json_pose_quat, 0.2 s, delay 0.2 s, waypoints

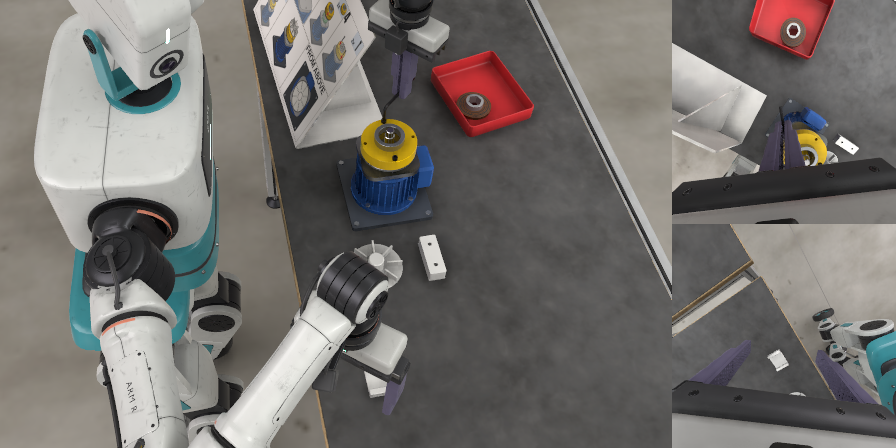R 320 -360 229, 0 0 -100, -83 55 0, 116. L 472 199 195, 1 0 -100, 74 -67 1, 4. Base. Camera 256 -760 1212, 6 55 -83, 100 -9 1
{"right": {"position": [0.320, -0.360, 0.229], "rotation": [0.001, -0.473, 0.881, -0.001], "gripper": 0.116}, "left": {"position": [0.472, 0.199, 0.195], "rotation": [0.001, 0.914, 0.406, 0.006], "gripper": 0.004}, "base": [0.000, 0.000, 0.000]}

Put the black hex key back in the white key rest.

{"left": {"position": [0.472, 0.199, 0.197], "rotation": [0.000, 0.913, 0.408, 0.001], "gripper": 0.000}}
